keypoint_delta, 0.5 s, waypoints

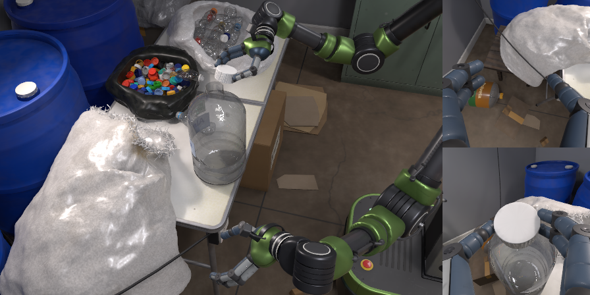R -12 765 1000, -75 24 -62, -64 1 77, 54, tips 0 -35 145, 12 36 147, -12 36 147. L -33 861 473, -81 57 12, 15 0 99, 88, tips 0 53 145, 12 -52 147, -12 -52 147. Camera 1153, -3 73 68, 100 4 0

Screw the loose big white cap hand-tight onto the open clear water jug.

R466503471491505512510505489t500509499i500492499m500492499 L500500500501500504500500496t500500500i500500500m500500500
